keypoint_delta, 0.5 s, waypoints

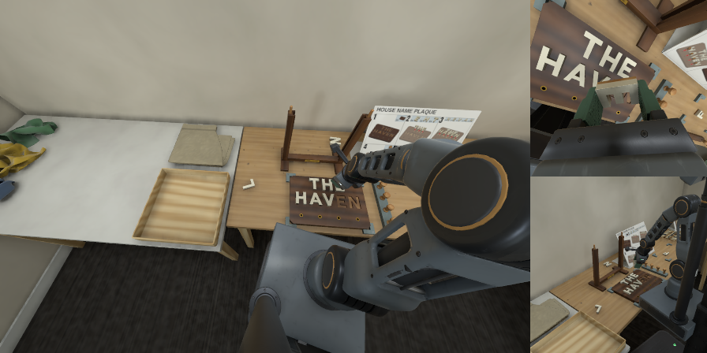R 287 572 325, 10 92 37, 77 -30 56, 55. Base. Head 17 60. Camera 1497, 0 87 50, 100 0 0

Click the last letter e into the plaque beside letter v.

R552584502530501418448531458 B500500500
